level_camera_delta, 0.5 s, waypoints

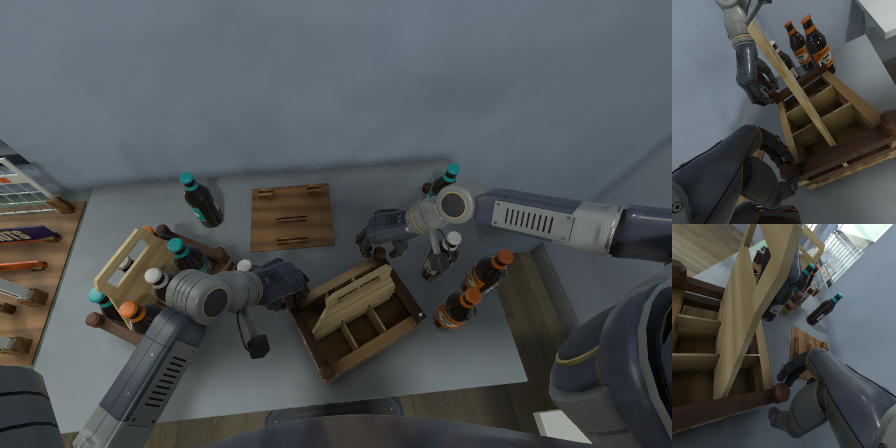R 100 666 309, 1 100 0, -99 1 16, 38, tips 15 21 124, 24 73 125, 6 73 125, -10 41 66, -21 39 59. L -94 663 200, 0 100 0, -79 0 -61, 20, tips 15 -28 124, 25 -62 126, 6 -63 125, -10 -43 56, -22 -42 51. Base. Head -6 60. Camera 774, 0 87 50, 100 0 0

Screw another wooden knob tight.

R498499498499402501500t500500500i500500500m500500500r500500500l500500500 L500499499500500500485t501489497i498510496m500504498r500501500l501501501 B500500500 E500500
